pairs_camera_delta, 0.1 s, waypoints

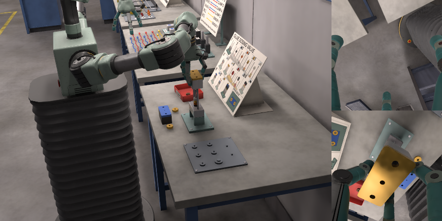R 118 -137 1676, 17 87 46, -97 22 -7, 56, tips 0 -32 152, 30 23 150, -29 24 150. L -192 -427 2057, 7 89 45, 25 42 -87, 142, tips 0 82 147, 71 -41 147, -71 -41 147. Base. Camera 864, -7 -89 -45

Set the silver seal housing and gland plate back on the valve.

R: position x=+1 y=+11 z=+6 rotation rx=+0.0 ry=+0.0 rz=-0.1 grip=-14 thumb thumb_x=+0 thumb_y=+26 thumb_z=-8 index index_x=-8 index_y=-17 index_z=-3 middle middle_x=+8 middle_y=-16 middle_z=-3 | L: position x=+0 y=+0 z=-1 rotation rx=+0.0 ry=+0.0 rz=-0.1 | base forward=+0 left=+1 turn_left=+0.0
